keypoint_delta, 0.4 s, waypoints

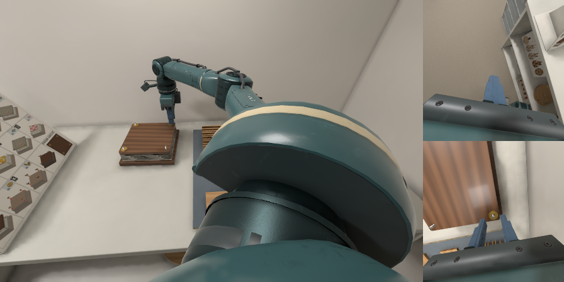R -163 424 646, 0 100 0, -8 0 100, 32. L -468 313 -138, -33 93 17, 44 0 90, 0. Base. Head -64 40. Camera 516, 0 64 77, 100 0 0

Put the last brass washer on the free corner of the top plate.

R555480505499499501499499501 L500500500 B500500500
